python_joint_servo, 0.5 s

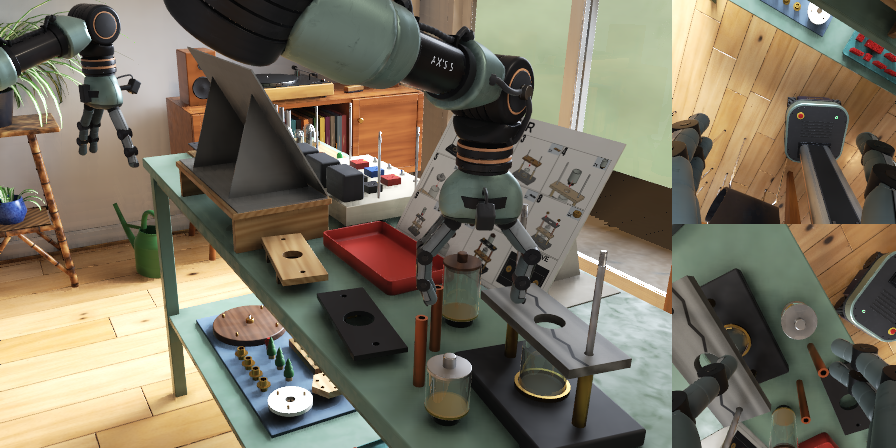R joints -15 58 85 59 -72 -129, 348 -557 170, 0 0 -100, -57 82 0, 84, tips 0 -51 145, 12 50 147, -12 50 147. L joints -4 0 110 0 -106 90, 390 238 193, 0 0 -100, 0 -100 0, 126, tips 0 75 145, 12 -74 147, -12 -74 147. Torso joints 941. Base. Camera -308 -890 525, 72 59 -36, 63 -77 0
right.servo_j([-0.266, 1.006, 1.484, 1.030, -1.261, -2.252])
right.gripper.move(0.084)
right.move_thumb(0.000, -0.051, 0.145)
right.move_index(0.012, 0.050, 0.147)
right.move_middle(-0.012, 0.050, 0.147)
left.servo_j([-0.069, 0.006, 1.924, 0.005, -1.857, 1.572])
left.gripper.move(0.126)
left.move_thumb(0.000, 0.075, 0.145)
left.move_index(0.012, -0.074, 0.147)
left.move_middle(-0.012, -0.074, 0.147)
torso.move(0.941)
base.move(0.000, 0.000, 0.000)

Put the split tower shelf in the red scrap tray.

right.servo_j([0.027, 0.983, 1.345, 0.992, -1.476, -2.612])
right.gripper.move(0.105)
right.move_thumb(0.000, -0.062, 0.145)
right.move_index(0.012, 0.061, 0.147)
right.move_middle(-0.012, 0.061, 0.147)
left.servo_j([-0.070, 0.006, 1.926, 0.005, -1.857, 1.573])
